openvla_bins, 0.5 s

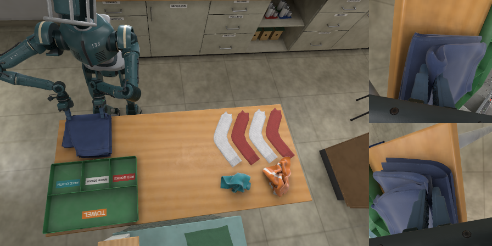R -747 -35 1323, 0 86 52, -15 -51 85, 7. L -541 -47 1349, 3 93 38, 14 37 -92, 8. Base. Camera 1323, 8 -38 -92

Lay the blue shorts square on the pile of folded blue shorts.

126 126 129 130 128 128 12 127 127 129 128 128 128 11 128 128 128
